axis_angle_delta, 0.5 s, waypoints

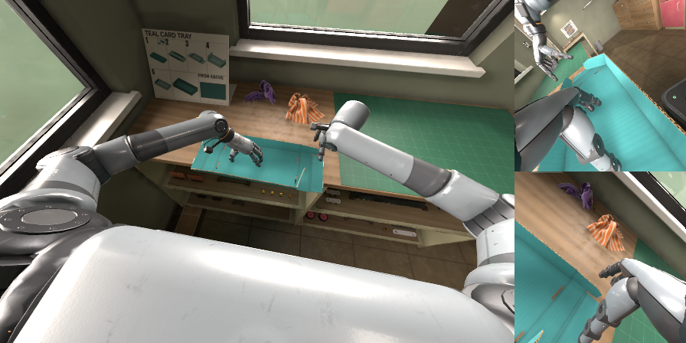R 569 -160 884, -21 0 -98, 98 0 -21, 70, tips 17 -13 122, 29 105 124, 6 44 75, -13 40 67. L 500 129 817, -1 -3 -100, -5 100 -3, 96, tips 17 11 121, 29 -106 123, 6 -107 125, -18 -107 121. Base. Head 10 60. Camera 111 10 1424, 49 9 -86, 17 -98 0

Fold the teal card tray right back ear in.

right position: 1.0 0.5 -3.0; rotation: -0.05 1.00 0.00 10.3; gripper: 7.1; thumb: 0.0 0.0 0.0; index: 0.0 0.0 0.0; middle: 0.0 0.0 0.0; ring: 0.0 0.0 0.0
left position: -0.5 0.6 -2.1; rotation: 0.60 0.73 -0.33 2.3; gripper: 8.6; thumb: -0.4 -0.3 0.1; index: 0.0 0.0 0.0; middle: 0.0 1.5 0.3; ring: 0.0 0.0 0.0
base: 0.0 0.0 0.0
head: -0.1 -0.1
